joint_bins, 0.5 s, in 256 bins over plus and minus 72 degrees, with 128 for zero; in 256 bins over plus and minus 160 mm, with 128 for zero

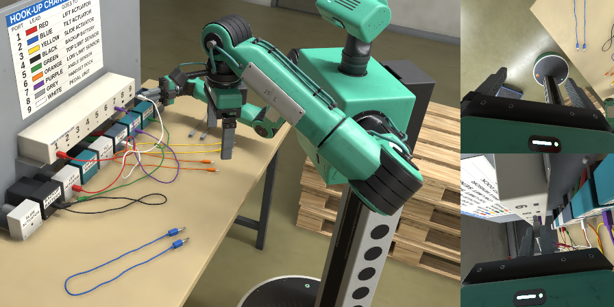R joints 1 30 45 77 107 -68 9, 536 -653 978, 93 38 -1, 0 -3 -100, 12. L joints 131 52 -94 95 119 -115 48, 505 318 1403, 0 0 -100, 0 -100 0, 110. Torso joints 718. Base. Camera 752 1182 1968, -25 -79 -56, -96 25 8

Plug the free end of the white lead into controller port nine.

131 128 127 124 129 127 126 0 128 128 128 128 128 128 128 255 128 128 128 128
